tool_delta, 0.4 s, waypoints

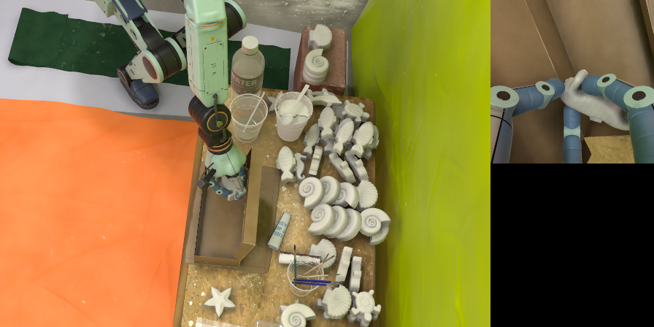R 59 1608 781, 26 93 -28, -46 37 80, 21, tips 0 -17 145, 17 9 147, -17 10 146. Camera 1697, 5 88 47, 100 -5 0

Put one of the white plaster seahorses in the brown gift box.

R504515537500501499485t500510495i481493490m516491492
